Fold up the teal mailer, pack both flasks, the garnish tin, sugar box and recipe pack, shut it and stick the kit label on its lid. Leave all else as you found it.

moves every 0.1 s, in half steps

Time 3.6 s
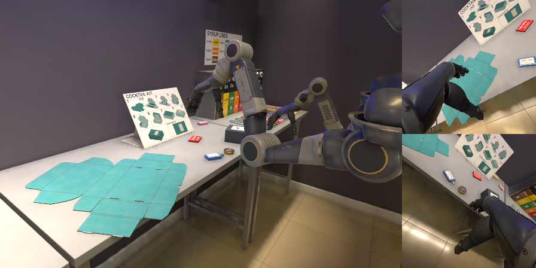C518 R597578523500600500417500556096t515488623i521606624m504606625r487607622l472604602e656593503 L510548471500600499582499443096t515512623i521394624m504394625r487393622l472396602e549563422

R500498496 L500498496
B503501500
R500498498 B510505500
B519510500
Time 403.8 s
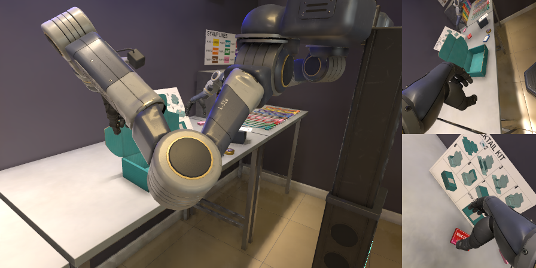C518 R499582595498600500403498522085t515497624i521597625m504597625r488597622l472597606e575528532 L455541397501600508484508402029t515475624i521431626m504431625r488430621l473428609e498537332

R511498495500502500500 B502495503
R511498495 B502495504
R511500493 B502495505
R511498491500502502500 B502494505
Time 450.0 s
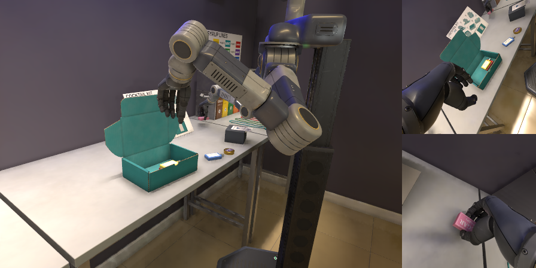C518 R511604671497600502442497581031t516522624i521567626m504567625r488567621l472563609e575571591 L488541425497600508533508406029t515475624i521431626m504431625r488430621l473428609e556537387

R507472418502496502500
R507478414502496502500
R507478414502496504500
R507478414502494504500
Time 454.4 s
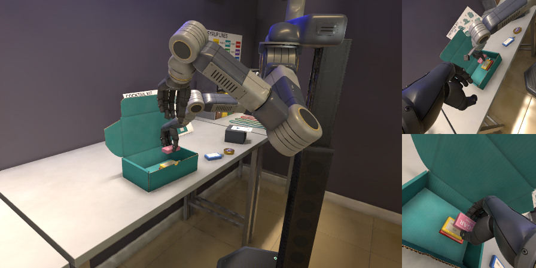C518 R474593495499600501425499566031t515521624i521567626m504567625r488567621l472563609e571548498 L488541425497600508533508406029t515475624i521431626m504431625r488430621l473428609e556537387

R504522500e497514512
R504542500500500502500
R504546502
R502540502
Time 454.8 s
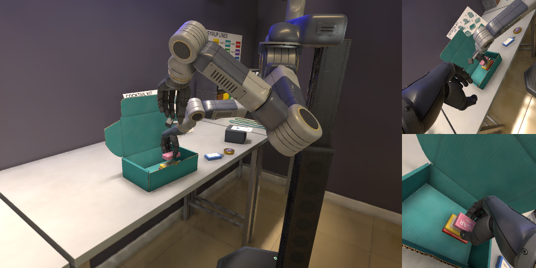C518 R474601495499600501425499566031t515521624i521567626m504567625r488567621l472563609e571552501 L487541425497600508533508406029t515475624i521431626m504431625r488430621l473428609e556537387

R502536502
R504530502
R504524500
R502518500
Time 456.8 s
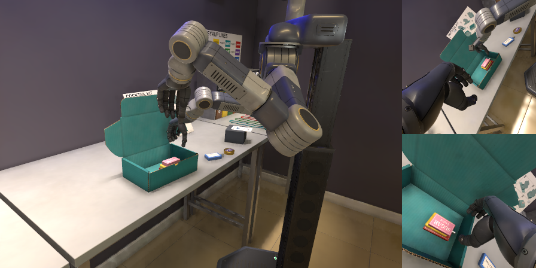C518 R482589507496600504425494565058t515510625i521583626m504583625r487584621l472585610e579554501 L488541425497600508533508406029t515475624i521431626m504431625r488430621l473428609e556537387

R551496584507496511500m500502500r500502500
R551500584509498511500
R551502584509498511500t500499500i500501500m500501500r500502500l500501500
R551502584507498511500e553554588
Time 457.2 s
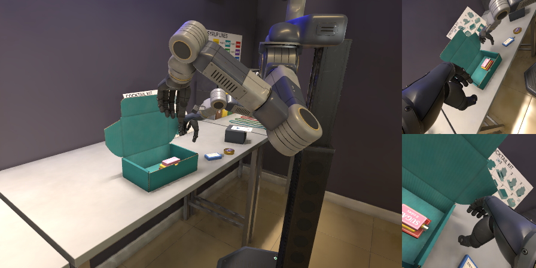C518 R492589525486599509424484563061t515509624i521585625m504585625r487586621l472588610e593566514 L488541425497600508533508406029t515475624i521431626m504431625r488430621l473428609e556537387

R550500582507496511500t500499500i500502500m500501500l500501500
R542500575507498509500i500501500
R535500568505498507500
R525500569504498504500t500499500i500501500m500501500r500501500l500501500e530512556
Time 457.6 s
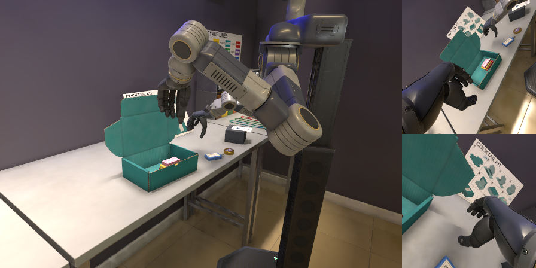C518 R500589541479597513424476560063t515508624i521586625m504586625r487586621l472589609e602575536 L488541425497600508533508406029t515475624i521431626m504431625r488430621l473428609e556537387

R510500579502498500500
R495502588499498494500t500498500m500502500r500501500
R480502592495500491500
R472504594495500489500i500501500r500501500l500502499
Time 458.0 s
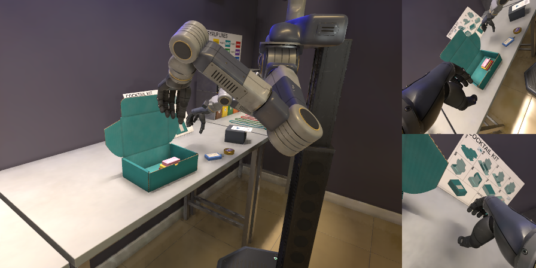C518 R497590560483598510422480560066t515506624i521587625m504587625r487587621l472589609e600577542 L488541425497600508533508406029t515475624i521431626m504431625r488430621l473428609e556537387

R470504593495498489500
R470502593493498489500t500499500i500502500m500501500r500501500
R472502594493500487500
R472500592493500487500t500498500m500501500r500502500l500504499
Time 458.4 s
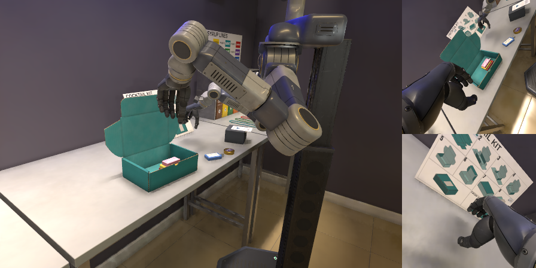C518 R490591580493600506420490560068t515506624i521589625m504588625r487588621l473587610e587579568 L487541425497600508533508406029t515475624i521431626m504431625r488430621l473428609e556537387

R470498589493498489500
R471498581493498491500m500501500
R477500564495500493500
R485500543
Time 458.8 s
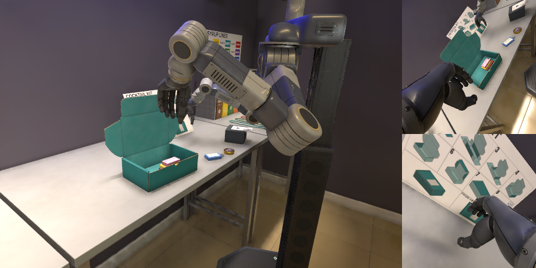C518 R485591596499600502420499560070t515504624i521589625m504589625r487590621l473591609e578574585 L487541425497600508533508406029t515475624i521431626m504431625r488430621l473428609e556537387

R496500522500500500500e496490520
hold
hold
hold
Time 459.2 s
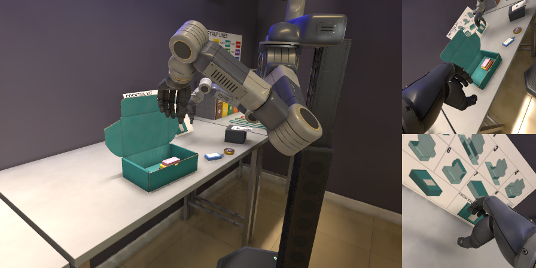C518 R484591597499600502420498559070t515504624i521589625m504589625r487590621l473591609e578573587 L488541425497600508533508406029t515475624i521431626m504431625r488430621l473428609e556537387

hold
hold
B499503498
B498510493
B496518488
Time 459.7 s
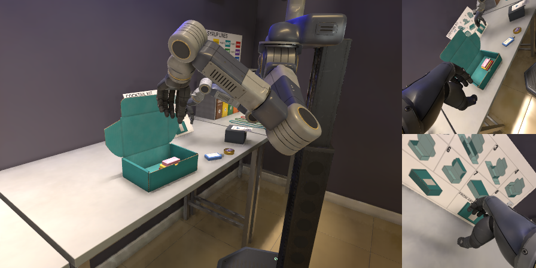C518 R485591597499600501420499560070t515504624i521589625m504589625r487590621l473591609e579573585 L487541425497600507532508406029t515475624i521431626m504431625r488430621l473428609e555537386

R503496494500500500500 B494526483
B492534478
B490541473
B489546469
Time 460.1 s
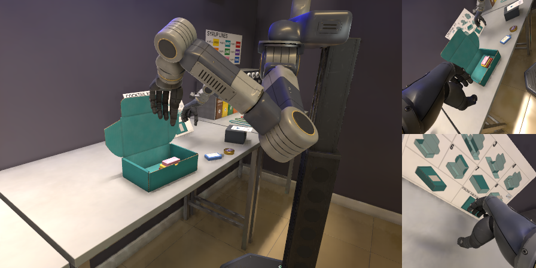C518 R492591589499600501424499565070t515504624i521589625m504589625r487590621l473591609e584573572 L482541417498600508526508404029t515475624i521431626m504431625r488430621l473428609e548537374

B488551465
B488556462
B487560460
B487563458
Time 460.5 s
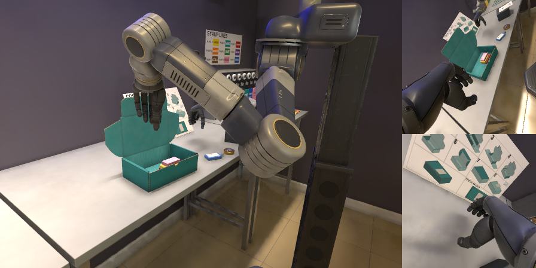C518 R502591576500600501432499573070t515504624i521589625m504589625r487590621l473591609e592573548 L473541406498600508515508401029t515475624i521431626m504431625r488430621l473428609e533537356

B486564457
B486564457
B486563458
B487562459
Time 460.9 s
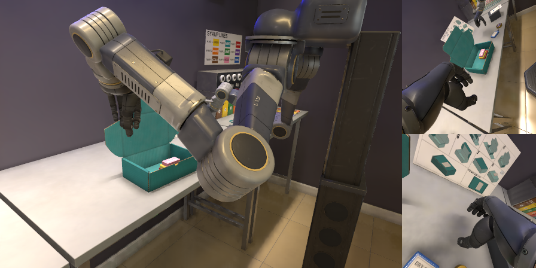C518 R511591558500600502442498582070t515504624i521589625m504589625r487590621l473591609e597573519 L460541393500600508502508400029t515475624i521431626m504431625r488430621l473428609e514537336

B488559461
B488555463
B489550466
B490544470
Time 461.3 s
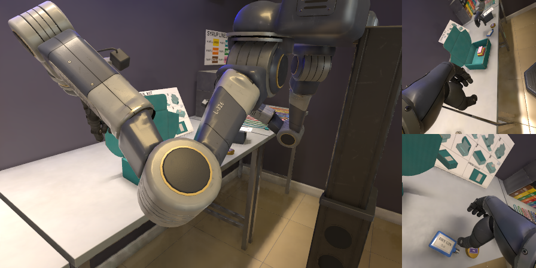C518 R517591542500600502452498588070t515504624i521589625m504589625r487590621l473591609e598573494 L448541384501600508490508401029t515475624i521431626m504431625r488430621l473428609e494537321

B491538475
B492531479
B494523484
B496515489
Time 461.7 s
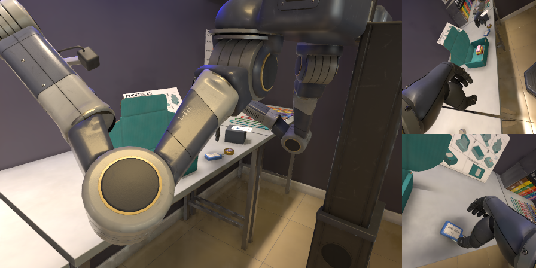C518 R520591532500600502458498591070t515504624i521589625m504589625r487590621l473591609e598573479 L440541379501600508484508402029t515475624i521431626m504431625r488430621l473428609e483537314

B499508495
hold
hold
hold
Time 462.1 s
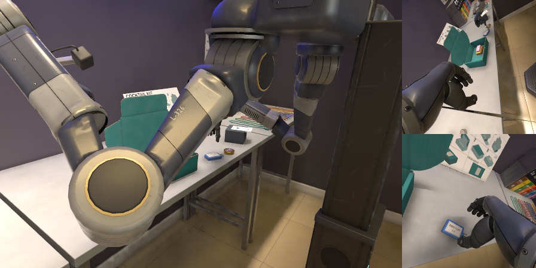C518 R520591532500600502459499591070t515504624i521589625m504589625r487590621l473591609e597573477 L439541380501600508483508402029t515475624i521431626m504431625r488430621l473428609e481537313

hold
hold
hold
hold
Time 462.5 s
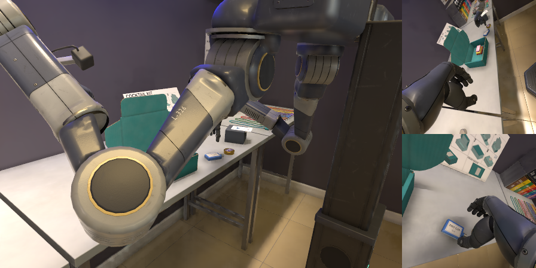C518 R520591531500600502459499591070t515504624i521589625m504589625r487590621l473591609e597573477 L439541379501600508483508402029t515475624i521431626m504431625r488430621l473428609e481537313

hold
hold
R504514502
R506528503500498502500
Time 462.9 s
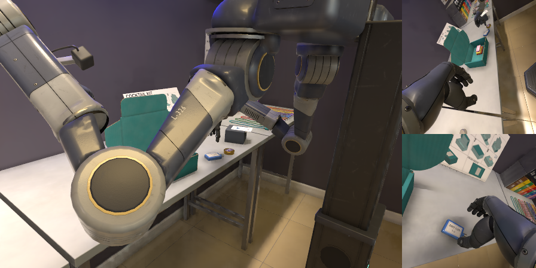C518 R520592532500600502459499591070t515504624i521589625m504589625r487590621l473591609e597573476 L439541379501600508483508402029t515475624i521431626m504431625r488430621l473428609e481537313

R504538502
R504544500
R502558498
R502566498
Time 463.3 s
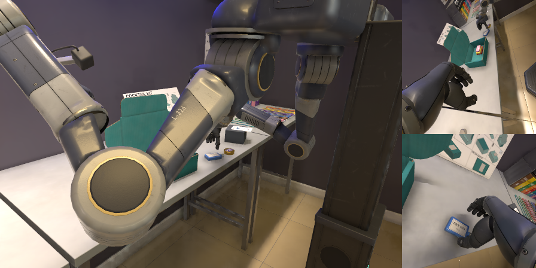C518 R521602532500600501458499591070t515504624i521589625m504589625r487590621l473591609e598575470 L439541379501600508483508402029t515475624i521431626m504431625r488430621l473428609e481537313

R502552500
R502534500
R502524498
R504520498
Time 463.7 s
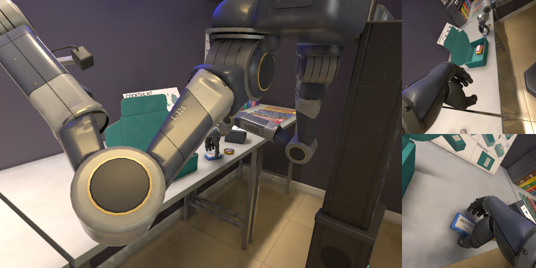C518 R521612532500600501458499591070t515504624i521589625m504589625r487590621l473591609e597577465 L439541379501600508483508402029t515475624i521431626m504431625r488430621l473428609e481537313

R502516500e504500502
R502516500
R504514502
R502510500
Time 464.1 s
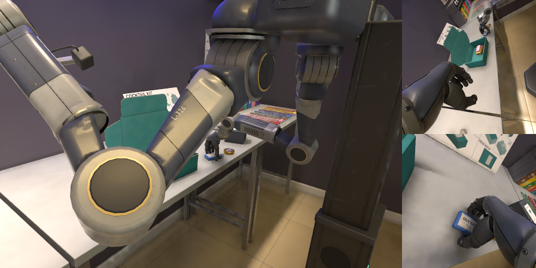C518 R521615532500600501458498591070t515504624i521589625m504589625r487590621l473591609e598577465 L439541379501600508483508402029t515475624i521431626m504431625r488430621l473428609e481537313

hold
hold
hold
Rt500505500i500494500m500495500r500494500l500495501
R504498500500502500500
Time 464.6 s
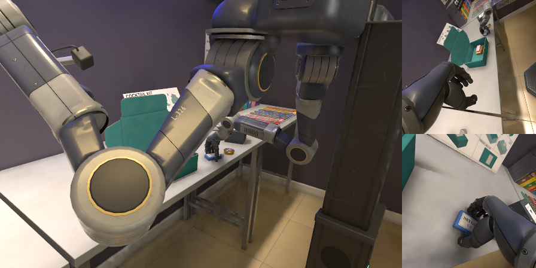C518 R521616532500600501458498591064t515507624i521585625m504587625r487587621l473588609e598577464 L439541379501600508483508402029t515475624i521431626m504431625r488430621l473428609e481537313

Rt500505500i500494500m500495500r500494500l500496500
Rt500504500i500494500m500495500r500495500l500497500
Rt500504500i500494500m500495500r500495500l500497500
Rt500504500i500495500m500495500r500495500l500496500
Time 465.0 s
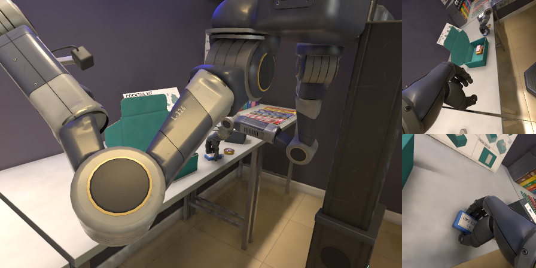C518 R521616532500600502459498591052t515512624i521578625m504580625r487580621l473583610e598577464 L439541379501600508483508402029t515475624i521431626m504431625r488430621l473428609e481537313

Rt500504500i500495500m500495500r500495500
Rt500504500i500496500m500495500r500495500l500497500
Rt500504500i500495500m500495500r500495500l499496500
Rt500499500i500501500m500495500r500495500
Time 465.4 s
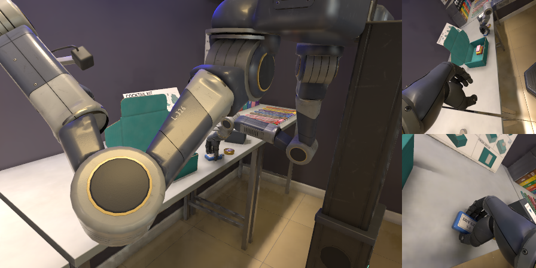C518 R521616532500600502459498591046t515514625i521574625m504575625r487575621l472578609e598577464 L439541379501600508483508402029t515475624i521431626m504431625r488430621l473428609e481537313

Rt500501500i499500500m501500500r500501500l500495500
Rt500509499i500497499m500500499r501500500l500494500
Rt501517498i500493499m500498499r500499500
Rt501519497i500491499m500495499r500498500
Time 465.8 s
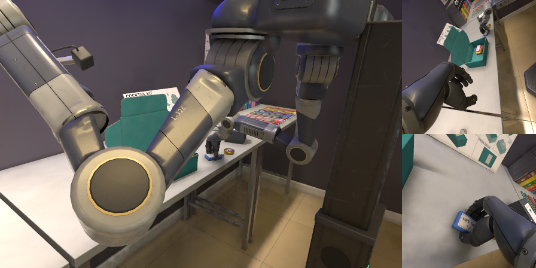C518 R521616532500600502459498591044t515516624i521574625m504575625r487575622l472572609e598577464 L439541379501600508483508402029t515475624i521431626m504431625r488430621l473428609e481537313

Rt501517497r500497500
Rt500517497i499489498m500494499l500498500
hold
R502496498r500496499
R500488498500498502500
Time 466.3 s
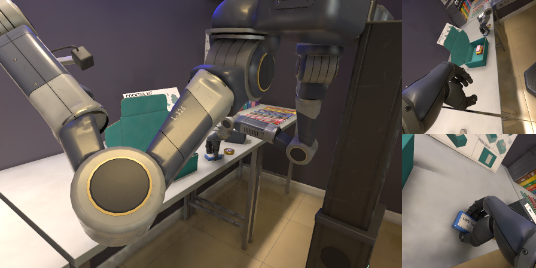C518 R521615532500600502459498591043t515516624i520574625m504574625r487574622l472570609e598577464 L439541379501600508483508402029t515475624i521431626m504431625r488430621l473428609e481537313

R500472498
R502458500
R500438498
R494424495500498500500
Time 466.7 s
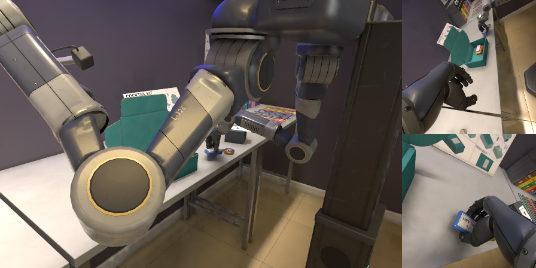C518 R520606532499600502458498591043t515516624i520574625m504574625r487574621l472570609e598576467 L439541379501600508483508402029t515475624i521431626m504431625r488430621l473428609e481537313

R478428480502492500500
R459444465502488502500e490484541
R446462456504484502500
R439472453506482503500
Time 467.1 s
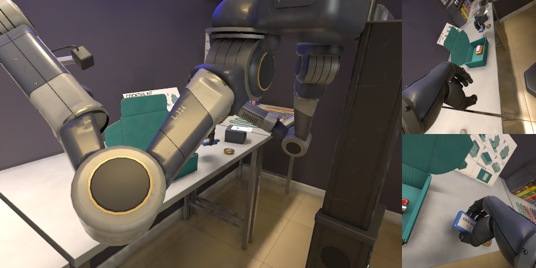C518 R512594525498600503451496587043t515516624i520574625m504574625r487574621l472570609e596573475 L439541379501600508483508402029t515475624i521431626m504431625r488430621l473428609e481537313

R437478449504480502500
R437478449504482502500
R437484447502484502500e466484535
R438488445500486502500t499518497
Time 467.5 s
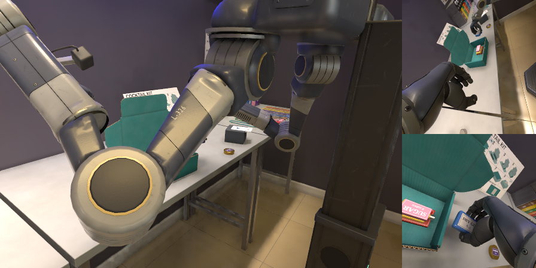C518 R497590514496600506439493579043t515516624i520574625m504574625r487574621l472570609e589571482 L439541379501600508483508402029t515475624i521431626m504431625r488430621l473428609e481537313

R440492445498488500500
R438494443498490498500
R438494443498490498500
R438494443496490500500e442476518
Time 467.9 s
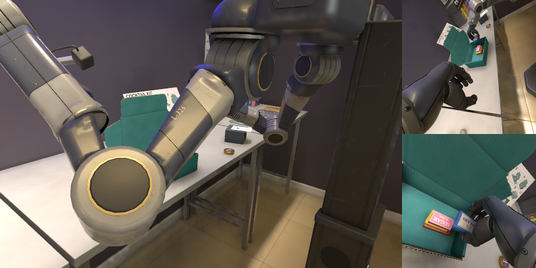C518 R483589501497600504433495574043t515516624i520574625m504574625r487574621l472570609e577567487 L439541379501600508483508402029t515475624i521431626m504431625r488430621l473428609e481537313

R440496443496490500500
R440498443498490498500
R440498445498490498500
R440498445498492500500
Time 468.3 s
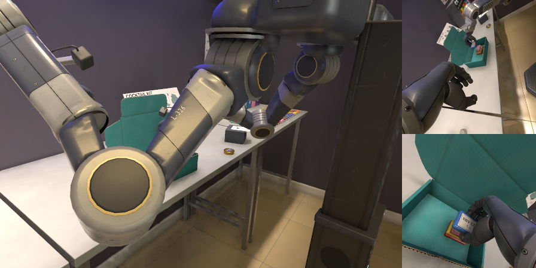C518 R469588489499600502427498569043t515516624i520574625m504574625r487574621l472570609e563561488 L439541379501600508483508402029t515475624i521431626m504431625r488430621l473428609e481537313

R442508445498494500500e443476492
R447520446498496500500
R458522457
R473518471500498502500
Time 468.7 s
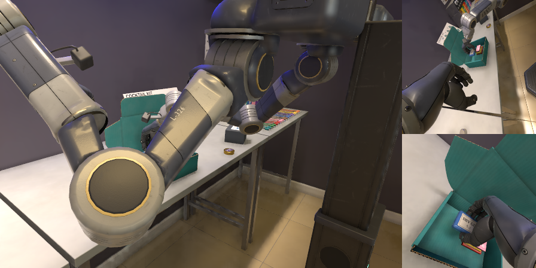C518 R457592477500600501425499566043t515516624i520574625m504574625r487574621l472570609e551557484 L439541379501600508483508402029t515475624i521431626m504431625r488430621l473428609e481537313

R487508487
hold
hold
Rt498518497
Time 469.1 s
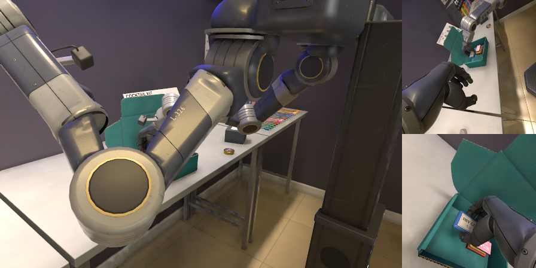C518 R455593476499600501425499566043t515516624i520574625m504574625r487574621l472570609e550557483 L439541379501600508483508402029t515475624i521431626m504431625r488430621l473428609e481537313

R504502500
R504518500
R506536503500502500500
R506542501
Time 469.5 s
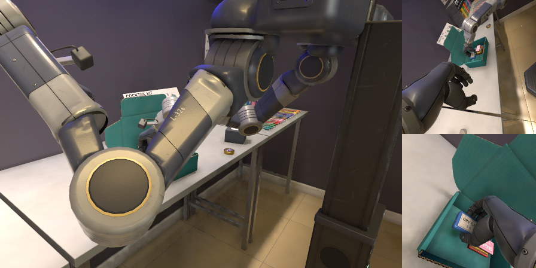C518 R455598476499600501425499566043t514516624i520573625m504574625r487574621l472570609e551558483 L439541379501600508483508402029t515475624i521431626m504431625r488430621l473428609e481537313

R504540500
R502538500
R504536500e502502498
R504532500
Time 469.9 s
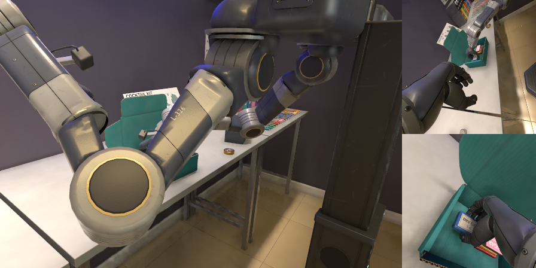C518 R455607476499600501425499566043t514516624i520573625m504574625r487574621l472570609e552560481 L439541379501600508483508402029t515475624i521431626m504431625r488430621l473428609e481537313

R504530500
R504528498
R504522500
R502516500t501518497i501491499r501497500
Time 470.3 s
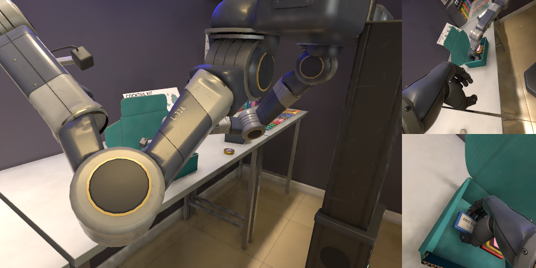C518 R455613476499600501425499566043t514516624i520573625m504574625r487574621l472570609e553561480 L439541379501600508483508402029t515475624i521431626m504431625r488430621l473428609e481537313

R502512498
R502506498
hold
hold
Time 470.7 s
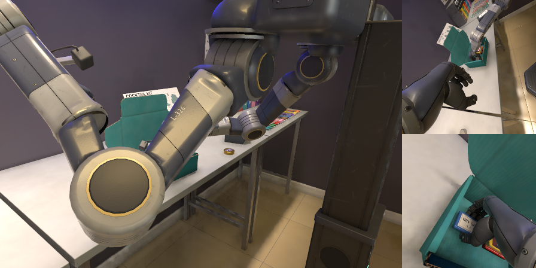C518 R455615476499600501425499566043t514516624i522573626m504574625r488575622l472570609e553561479 L439541379501600508483508402029t515475624i521431626m504431625r488430621l473428609e481537313

R502500502t500509499i500495499m500497499r500498500
R500502504t499500500i500499500m500499500r500499500
Rt500499500i500502500m500502500r500502500l500502500
R502500502t500498500i500504500m500504500r500504500l500503500
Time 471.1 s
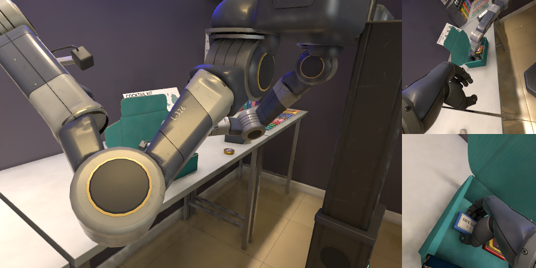C518 R455615476499600501425499566047t514513625i522575626m504575625r488575622l472571609e553561479 L439541379501600508483508402029t515475624i521431626m504431625r488430621l473428609e481537313

R502494502t500498500i500505500m500505500r500505500l500505500
R502482502t500493500i500509500m500508500r500508500l500512500
R502468502t500492500i500511500m500510500r500510500l500517499
R504456500t501495500
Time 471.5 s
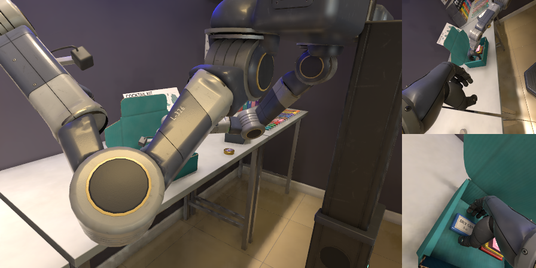C518 R455610477499600501425498566064t514506625i522586626m504585625r488586622l472587609e553560480 L439541379501600508483508402029t515475624i521431626m504431625r488430621l473428609e481537313

R504434500i499503500
R508418505i499501500r500502500l501500501e492480521
R518418518
R533430530t500499500i500501500m500501500r500501500l501499500
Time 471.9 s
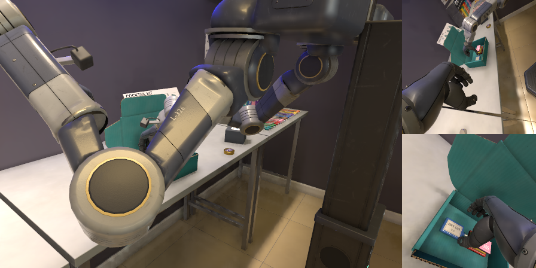C518 R457594479499600501425498566067t515505625i521588626m504588625r488588622l473589609e552558484 L439541379501600508483508402029t515475624i521431626m504431625r488430621l473428609e481537313

R550450544502500500500l500502499
R563470553502502500500i500501500m500502500r500501500
R568486558502504500500i500501500
R568496558502504502500t500499500i500502500r500502500l500502500e563522511
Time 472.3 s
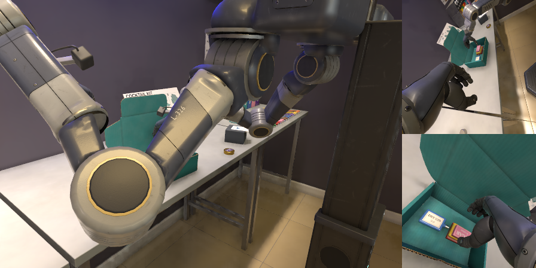C518 R470588491498600502427497568069t515505625i521589626m504589625r488589622l472591608e563561488 L439541379501600508483508402029t515475624i521431626m504431625r488430621l473428609e481537313

R568502556502506502500
R568502558502506502500t500498500m500501500l500501500
R568502558502506502500t500499500
R570502558504506500500t500499500i500501500m500502500r500501500l500501500e562518489
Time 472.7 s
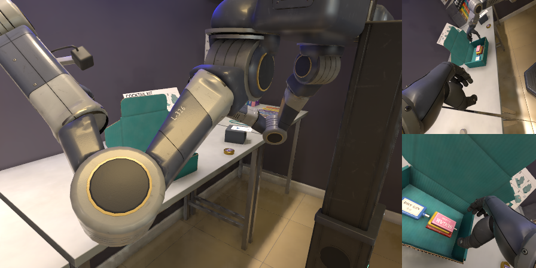C518 R485589503496600504430494571072t515503625i521590626m503590625r488591622l472593608e578567487 L439541379501600508483508402029t515475624i521431626m504431625r488430621l473428609e481537313

R570502558504506500500t500499500
R568502558502506502500i500502500r500502500
R570504558502506502500t500499500i500501500
R570506558502506500500t500499500i500501500l500502499e547512475
